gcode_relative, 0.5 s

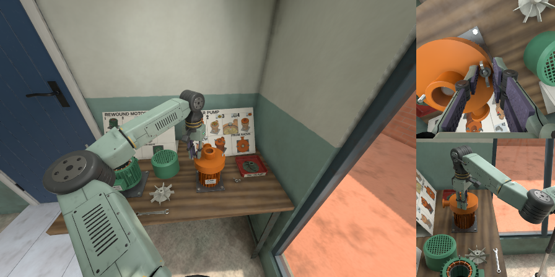R 731 -48 189, 0 0 -100, 51 86 0, 22. Base. Camera 243 -16 599, 82 -15 -56, -18 -98 0

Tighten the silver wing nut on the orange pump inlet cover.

G91 G1 X0.1 Y0.4 Z30.8 A0.0 B0.0 C48.9 S34.1
